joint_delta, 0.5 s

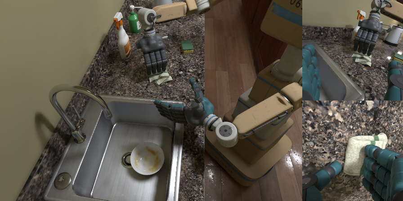R joints 20 43 78 -125 96 107, 514 -460 923, 7 21 -97, 30 93 22, 50, tips 0 -39 181, 43 36 183, 14 36 183, -14 36 183, -43 36 183. L joints 48 -4 25 92 -74 -6, 593 -168 990, 0 -99 -11, -97 -2 23, 156, tips 0 97 180, 43 -93 183, 14 -93 183, -14 -93 183, -43 -93 183. Torso joints 640. Camera 974 258 1650, -32 -56 -77, -81 58 -8

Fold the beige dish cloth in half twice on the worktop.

R498497499496495498499t500501500i500500500m500500500r500500500l500500500 L501500499501500499500
